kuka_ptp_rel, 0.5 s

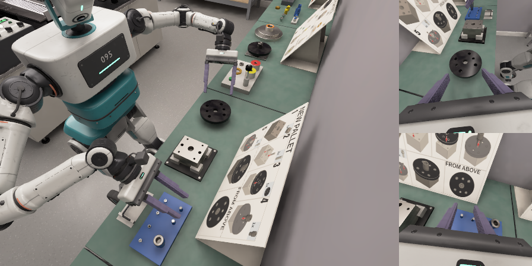R joints 49 59 -46 123 -135 74 46, 553 -249 86, 70 11 -71, 15 -99 0, 50. L joints 30 73 -24 110 -70 69 -47, 448 250 83, 23 -66 -71, -94 -33 0, 100. Torso joints 315. Base. Camera 710 -409 695, -29 54 -79, 89 46 -1

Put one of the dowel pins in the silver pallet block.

R: PTP_REL {A1 -4.98, A2 -0.52, A3 -2.08, A4 0.03, A5 -6.33, A6 -3.75, A7 2.21}
R: GRIP(17.6)
